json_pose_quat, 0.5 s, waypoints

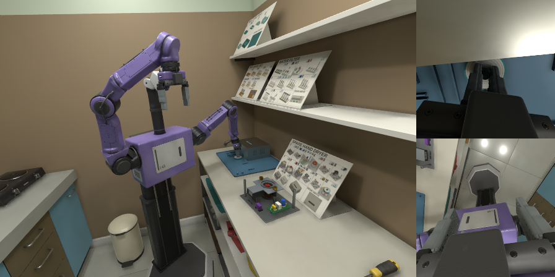R 351 -74 598, 0 0 -100, 0 -100 0, 94. L 39 705 34, 11 10 -99, 70 -71 0, 14. Base. Camera 975 -497 682, -70 65 -30, 70 71 -8
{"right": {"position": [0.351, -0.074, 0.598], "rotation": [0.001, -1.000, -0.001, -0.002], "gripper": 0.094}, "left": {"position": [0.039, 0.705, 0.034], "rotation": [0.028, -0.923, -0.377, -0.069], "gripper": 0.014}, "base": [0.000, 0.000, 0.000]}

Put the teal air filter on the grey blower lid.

{"right": {"position": [0.351, -0.073, 0.598]}, "left": {"position": [0.039, 0.705, 0.058], "rotation": [0.029, -0.923, -0.377, -0.070], "gripper": 0.000}}
